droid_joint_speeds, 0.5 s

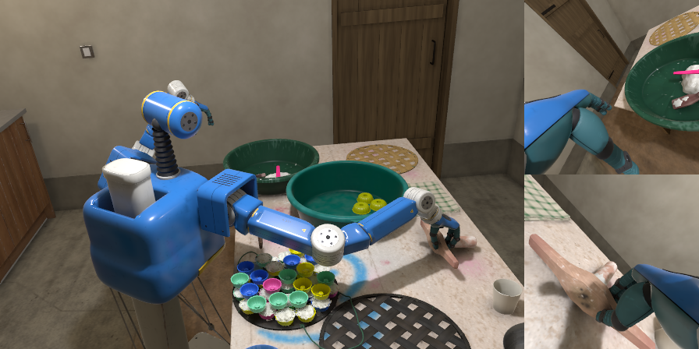R joints -2 77 23 65 56 -68 21, 426 -800 63, 0 0 -100, 63 -78 0, 15, tips 17 25 125, 22 55 126, 5 54 125. L joints 58 53 -6 107 56 -115 34, 568 267 277, 0 0 -100, -100 0 0, 96, tips 15 12 123, 21 -106 124, 4 -106 125. Torso joints 536. Base. Camera -908 -1010 1007, 74 50 -45, 52 -85 -8

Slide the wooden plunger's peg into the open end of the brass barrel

[0.09, 0.33, 0.09, 0.06, 0.17, -0.36, 0.06, 1.00, 0.000, 0.000, 0.000, 0.000, 0.000, 0.000, 0.000, 0.000, 0.000, 0.00, 0.00, 0.00, 0.00, 0.00, 0.00, 0.00, 0.00, 0.000, 0.000, 0.000, 0.000, 0.000, 0.000, 0.000, 0.000, 0.000, -0.001, 0.000, 0.000, 0.000]
